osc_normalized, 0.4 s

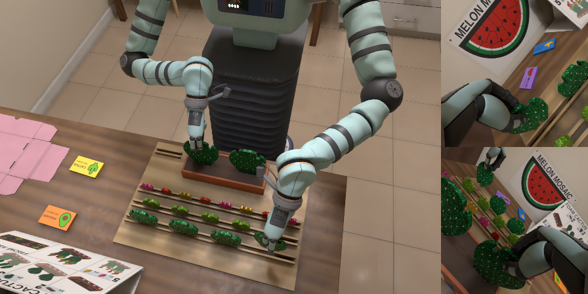R 409 -67 154, 1 -1 -100, 100 7 1, 5, tips 13 30 104, 18 48 105, 3 47 105. L 617 179 134, 0 0 -100, -99 10 -1, 5, tips 13 -30 104, 18 -48 105, 4 -49 105. Base. Camera 899 179 934, -53 -20 -83, -27 96 -6

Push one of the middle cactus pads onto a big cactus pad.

[0.001, 0.004, -0.005, 0.000, 0.000, 0.000, 0.81, 0.000, -0.017, 0.003, 0.000, 0.017, 0.002, 0.000, 0.021, -0.002, -0.188, -0.123, 0.322, 0.006, 0.002, -0.468, 0.94, 0.000, 0.000, 0.000, 0.000, 0.000, 0.000, 0.000, 0.000, 0.000, 0.000, 0.000, 0.000]
